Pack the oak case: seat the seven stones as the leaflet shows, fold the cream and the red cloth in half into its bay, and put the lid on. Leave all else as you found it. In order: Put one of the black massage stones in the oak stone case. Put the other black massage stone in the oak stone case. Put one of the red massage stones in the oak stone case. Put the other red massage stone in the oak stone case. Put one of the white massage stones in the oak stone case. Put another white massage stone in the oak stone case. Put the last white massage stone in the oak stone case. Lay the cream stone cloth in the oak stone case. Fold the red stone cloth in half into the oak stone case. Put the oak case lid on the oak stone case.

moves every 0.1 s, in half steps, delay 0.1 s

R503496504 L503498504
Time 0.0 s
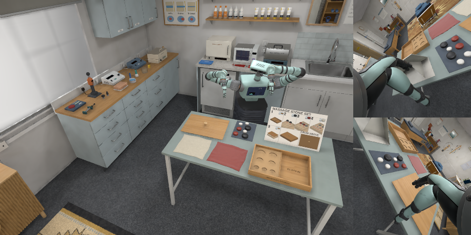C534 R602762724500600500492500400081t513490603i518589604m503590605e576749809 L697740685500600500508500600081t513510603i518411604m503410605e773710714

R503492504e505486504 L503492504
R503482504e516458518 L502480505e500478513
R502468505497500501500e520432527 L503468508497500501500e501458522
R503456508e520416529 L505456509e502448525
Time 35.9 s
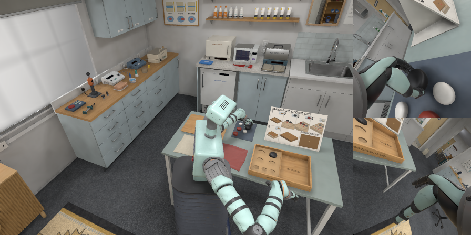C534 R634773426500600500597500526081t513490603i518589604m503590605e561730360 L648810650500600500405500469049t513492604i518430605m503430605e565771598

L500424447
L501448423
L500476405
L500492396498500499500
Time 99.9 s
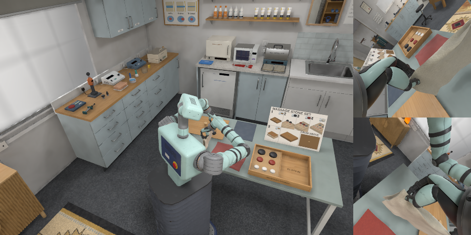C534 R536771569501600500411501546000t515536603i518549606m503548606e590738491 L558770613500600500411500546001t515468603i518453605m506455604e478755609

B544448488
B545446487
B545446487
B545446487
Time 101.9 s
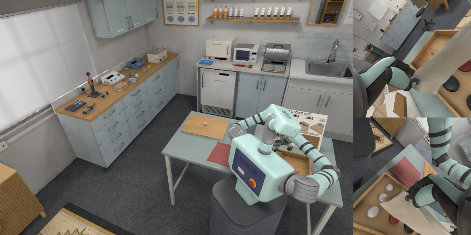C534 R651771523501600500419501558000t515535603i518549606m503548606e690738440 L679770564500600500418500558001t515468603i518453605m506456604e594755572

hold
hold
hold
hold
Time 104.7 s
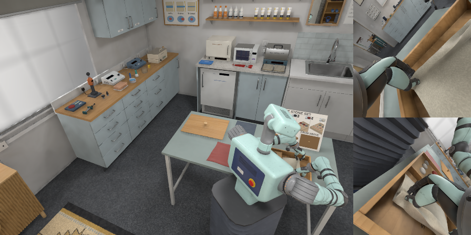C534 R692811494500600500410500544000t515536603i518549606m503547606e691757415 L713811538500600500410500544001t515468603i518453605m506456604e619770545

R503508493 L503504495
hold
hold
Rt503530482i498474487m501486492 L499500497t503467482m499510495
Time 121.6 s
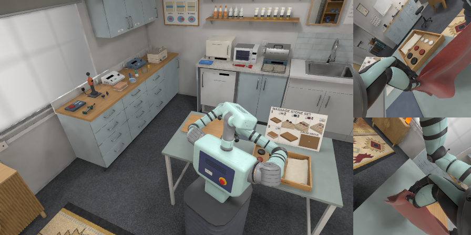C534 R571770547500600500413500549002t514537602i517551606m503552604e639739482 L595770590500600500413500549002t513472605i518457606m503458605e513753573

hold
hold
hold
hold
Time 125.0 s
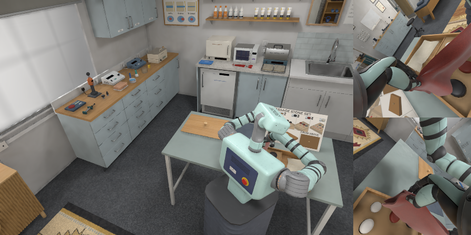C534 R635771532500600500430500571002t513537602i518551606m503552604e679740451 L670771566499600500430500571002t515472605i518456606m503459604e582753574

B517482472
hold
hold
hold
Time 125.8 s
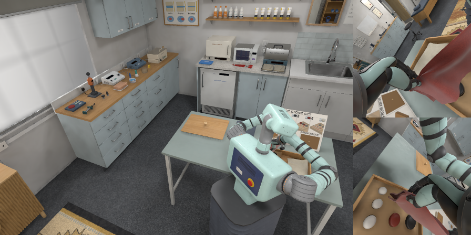C534 R647770526501600500435501576002t513537602i518551606m503552604e689740440 L684770558500600500435500576002t515472605i518456606m503459604e603753570

hold
hold
hold
L498498495
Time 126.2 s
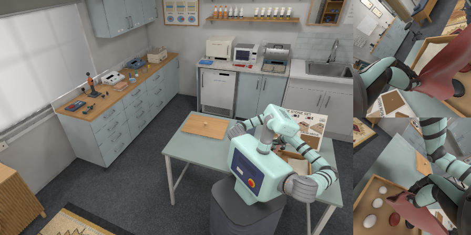C534 R647770526500600500435500576002t513537602i518551606m503552604e689740440 L684770558500600500435500576002t515472605i518456606m503459604e603753570

hold
hold
hold
R509502476500486500500 L490502493500486500500
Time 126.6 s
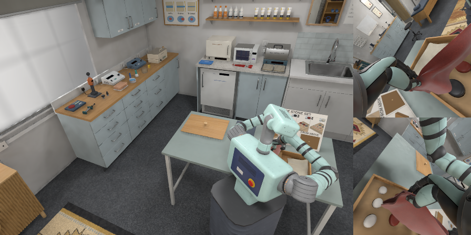C534 R647770526500600500435500576002t513537602i518551606m503552604e689740440 L684770558500600500435500576002t515472605i518456606m503459604e603753570

R522504457500472500500 L485504491500470500500
R529506452502466501500 L486504487500464500500
R533506453500464500500 L489504486500466500500
R535510454500464500500 L490506489500466500500
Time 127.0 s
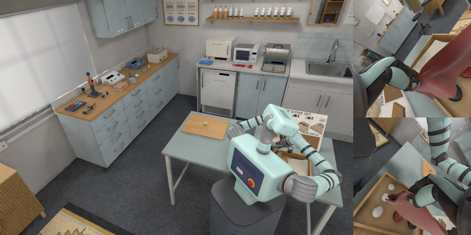C534 R652772518500600501421500561002t514537602i517551606m503552604e691741435 L682771556500600500420500561002t514472605i518456606m503459604e598755570

R536514457500466500500 L497510488500466500500
R544524457498478499500 L516524479500478500500e515528478
R553534457498490499500i499472486 L539540469m501512493
R562544458 L555548464503498499500
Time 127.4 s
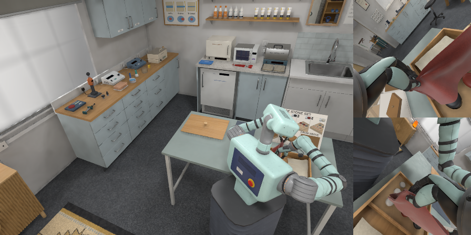C534 R662776509500600500410500544002t514537602i517551606m503552604e694743429 L684776553500600499410500544002t513472605i518457606m503458605e595759569

R562548463 L558548465
R555548466i499472486m501489495 L555546468
R549548470 L548546472
R546550473t504529482 L543548474
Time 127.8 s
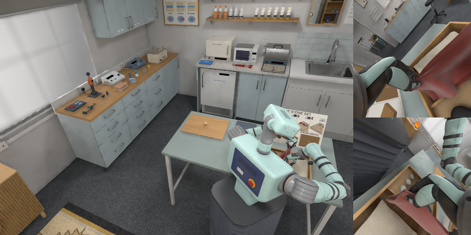C534 R675787502500600500410500543002t514536602i517551606m503551604e695748420 L696787546499600500410499544002t513472605i518457606m504458605e605764561

R543550474 L543548474
R543550474 L543548474
R543550474 L543546474
R540546475 L538544476
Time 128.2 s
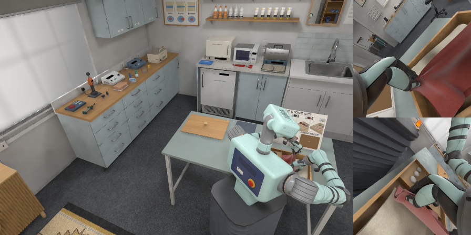C534 R684796498500600500410500543002t514536602i517551606m503551604e693753416 L705797542499600500410500544002t513472605i518457606m504458605e613767553

R535540477 L533538480
R531534481 L529532480
R528532482 L526530481
R526532481 L526528483
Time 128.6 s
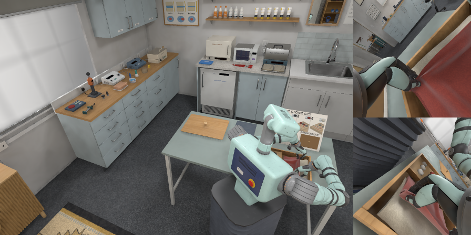C534 R693806494500600500410500543002t514536602i517551606m503551604e692756414 L714806538500600500410500544002t513472605i518457606m504458605e620767546

R524528482 L523526484
R512516488 L512514488
hold
R498500495
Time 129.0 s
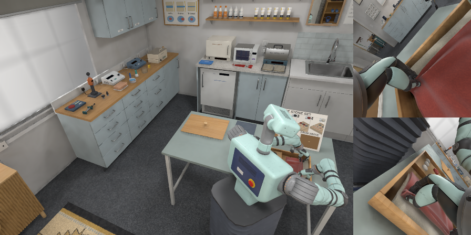C534 R698812491500600500410500543002t514536602i517551606m503551604e691757415 L719812535500600500410500544002t513472605i518457606m504458605e625766542

L497500496500500500500
hold
L497498496
Lt505460479i497526485
Rt502519490i499481491m500494497 Lt503471487i498516492m500504496
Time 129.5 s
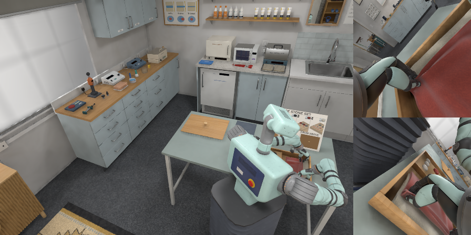C534 R698812491500600500410500543002t514536602i517551606m503551604e691757415 L719812535500600500410500544002t513472605i518457606m504458605e625766542

R499498497t500498500i500498498m500504500 L497496496t500494497i500495499m499488500
R499496497t499482502i500510499m500510501 L497494496t499513499i500481500m499478500
R497496496t498479502i499512499m500511500 L497494496t499517500i499479500m499481500
R497492496t499479502i500513500m500509501 L497492496t499518500i499480499m500486500
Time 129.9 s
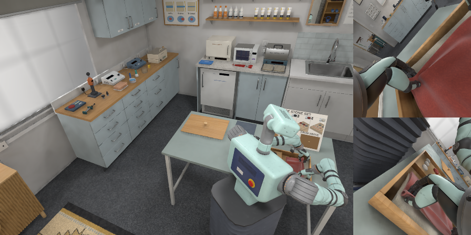C534 R698811491500600500410500543016t514527603i518555605m503557605e691757415 L719811535500600500410500543019t513476604i518446606m504443605e625766542

R497486496t499491501i500510500m500506501 L497484496t500514499i500491499
R498462495t500498500m500502500 L497460496t500509499i500498500m500491501
R500438491500502500500t500502500i500499500m500499500 L494438499500498500500t500503499i500502500m499492500
R506434483500510500500 L477434520500492500500t500497501m500498500
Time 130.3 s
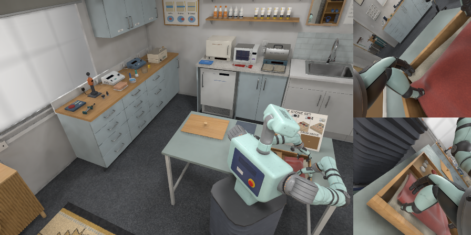C534 R698805491500600500410500543038t513515605i518567605m503564605e692755413 L719806536500600500410500543047t513492604i518433605m504433605e625765543

R507442475502518501500i500496500 L457440544500484500500t500495501m500502500
R509458471502528501500 L440464562500476500500e455506539
R510472469499534502500 L431486572499472502500e445512534
R513480467499536502500 L430498575499472502500m500501500
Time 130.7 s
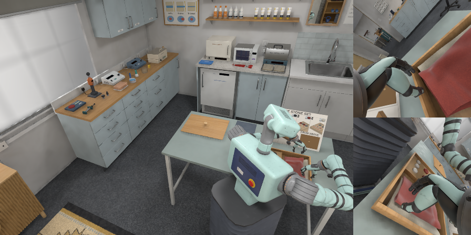C534 R700795487501600500416500555035t513516605i518563605m503563605e696751404 L711796545501600500405501533042t513488604i518434605m503433605e617766551

R515484463500536500500 L430500578499472502500t500499500
R516486461500538500500 L430500578501472503500
R514486460502538501500 L430500575502472501500
R514486460502536501500 L430500575500472500500
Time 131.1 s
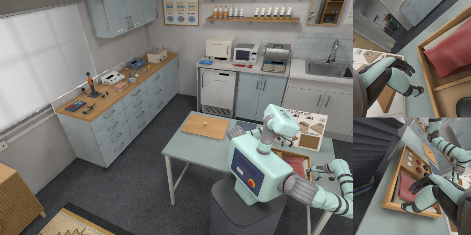C534 R703791480501600500435501576034t513516605i518563605m503563605e696750392 L696796562500600500401500512041t513487605i518434605m503434605e601768559

R514484460500536500500 L430498575500472500500
R516486461499536502500 L431498576502472501500e456496515
R516486461499536502500 L431498576501472503500e460496510
R516486461500536500500 L432500574499472502500
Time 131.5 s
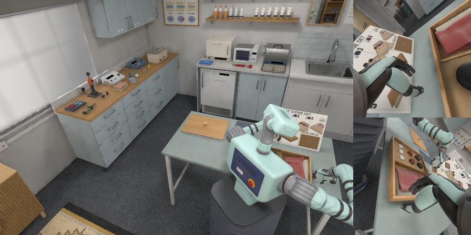C534 R707787471500600500462500592034t513516605i518563605m503563605e695748380 L679796582500600500401500488040t513487605i518434605m503434605e587768563

R514486460500536500500 L432500574502472501500
R514484460502536501500 L430498575502472501500
R516486461502536501500 L430498575500472500500
R516486461500538500500 L432498574502472501500
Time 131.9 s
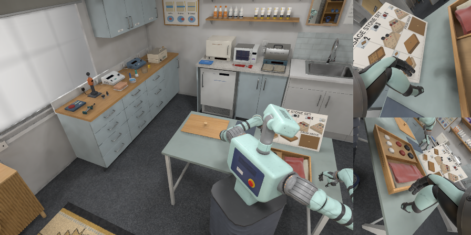C534 R711784463500600500489500599034t513516605i518563605m503563605e692745369 L664796599500600500406500467040t513487605i518434605m503434605e575766566

R516486461500538500500e497494488 L432498574502472501500
R516486461500536500500 L431498576502472501500
R516486461500536500500 L432500574500472500500e496492505
R515486458500536500500 L430498573502472501500e502492505
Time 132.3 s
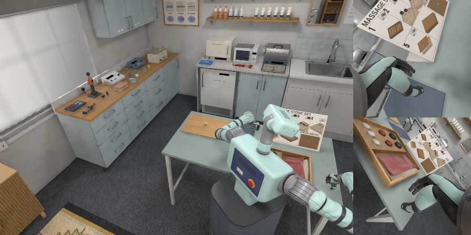C534 R714781456500600500514500599034t513516605i518563605m503563605e689741360 L652796615500600500413500450040t513487605i518434605m503434605e566763567

R515486458500536500500 L430498573502472501500
R514486460500536500500 L430498573502472501500
R516486461500536500500 L430498573502472501500
R517486459500538500500 L432498574502472501500
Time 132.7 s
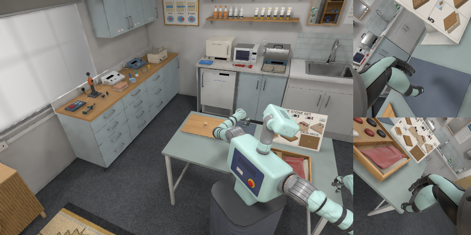C534 R718777447500600500544500590034t513516605i518563605m503563605e685736353 L635796634500600500428500431040t513487605i518434605m503434605e561760568

R517486459500538500500 L433496572502472501500
R517486459500536500500 L441496561502474501500
R513488462500534500500 L452498546502480501500
R507492475500522500500 L471498524502488501500
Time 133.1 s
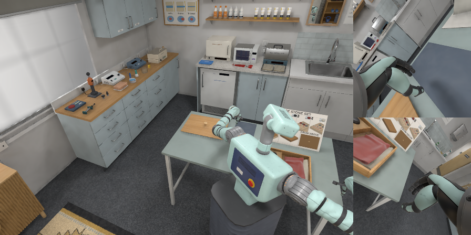C534 R722774440500600500567500574034t513516605i518563605m503563605e683731348 L621796650500600500442500418040t513487605i518434605m503434605e561756571

R503498488
hold
hold
R498500495
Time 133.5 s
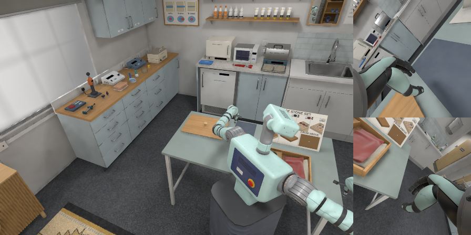C534 R723774438500600500572500570034t513516605i518563605m503563605e682729347 L619796652500600500445500416040t513487605i518434605m503434605e561755571

B495507506
B487519515
B478530524
B472538531
